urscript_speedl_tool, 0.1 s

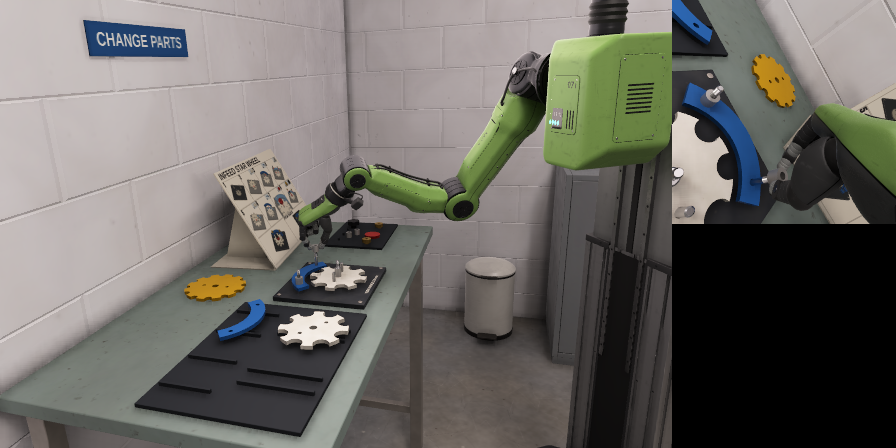R -74 430 1258, -2 95 30, -100 -1 -6, 4, tips 15 33 124, 16 60 125, 7 44 63, -10 43 56. Base. Camera 512, -1 29 96, 100 5 0

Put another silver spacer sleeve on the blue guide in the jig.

speedl(in_tool([-0.001, 0.001, 0.016, -0.01, 0.02, 0.02]), a=5)
rq_move(255)
set_thumb([0.000, 0.000, 0.000])
set_index([0.000, 0.000, 0.000])
set_middle([0.001, 0.010, 0.001])
set_ring([0.000, 0.000, 0.000])
set_base([0.000, 0.000, 0.00])
